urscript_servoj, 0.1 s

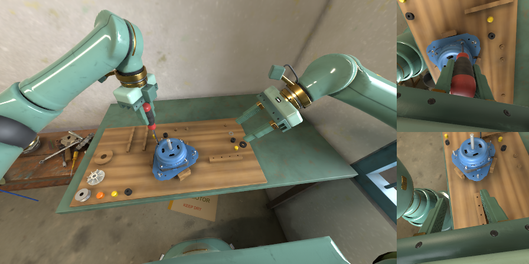R joints 73 67 -55 124 -87 81 -62, 401 -167 247, -1 71 -71, 100 1 -1, 58. L joints 89 25 -63 98 145 -150 -165, 491 116 238, 1 1 -100, 90 -43 0, 29. Torso joints 293. Base. Camera 162 -9 525, 65 -7 -75, -11 -99 0
servoj([1.2767, 1.1761, -0.9622, 2.1596, -1.5267, 1.4100, -1.0889]) # right
rq_move(120) # right
servoj([1.5572, 0.4433, -1.1015, 1.7108, 2.5364, -2.6251, -2.8721]) # left
rq_move(188) # left
set_torso([0.293])
set_base([0.000, 0.000, 0.0000])

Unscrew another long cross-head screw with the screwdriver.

servoj([1.5527, 0.4424, -1.1002, 1.7098, 2.5307, -2.6245, -2.8719]) # left
rq_move(255) # left
set_base([0.000, 0.000, -0.0002])
